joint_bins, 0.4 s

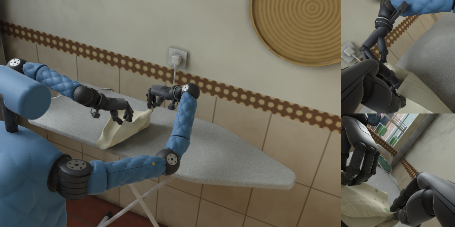R joints 92 42 -43 66 116 -84 -52, 660 -241 980, 9 41 -91, 20 89 42, 0, tips 11 40 123, 23 46 124, 6 53 126, -13 48 121. L joints 125 0 -93 97 57 -60 74, 541 -188 949, 24 -19 -95, -75 59 -31, 5, tips 17 -37 123, 25 -59 125, 6 -58 124, -14 -58 121. Torso joints 174. Camera -645 -861 1930, 77 31 -56, 42 -91 7

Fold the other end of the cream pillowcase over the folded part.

128 128 128 128 128 128 128 0 128 128 128 128 128 128 128 128 128 128 128 128 128 128 128 128 128 128 128 64 128 130 128 129 125 128 128 125 128 127 123 128 128
